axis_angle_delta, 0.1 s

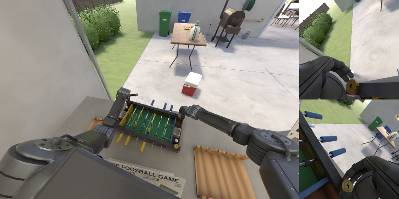R 604 -44 100, -1 0 -100, 93 38 0, 18, tips 13 23 104, 20 53 105, 4 54 105, -8 36 47, -18 35 43. L 589 404 103, 0 -2 -100, -79 -61 1, 37, tips 12 -14 104, 20 -64 105, 5 -64 105, -9 -33 53, -18 -33 47. Base. Camera 128 30 748, 62 24 -75, 36 -93 0

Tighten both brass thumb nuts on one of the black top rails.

right position: 0.0 -0.1 0.0; gripper: 0.3; thumb: 0.1 1.3 -0.3; index: -0.1 -0.7 -0.2; middle: 0.0 -0.8 -0.3; ring: 0.0 -0.1 0.0; little: 0.1 -0.1 0.1
left position: 0.1 0.0 0.0; rotation: 0.03 0.01 1.00 36.7; gripper: 3.7; thumb: 0.0 0.0 0.0; index: 0.0 0.0 0.0; middle: 0.0 0.1 0.0; ring: 0.0 -0.1 0.2; little: 0.0 0.0 0.1
base: 0.0 0.0 0.0
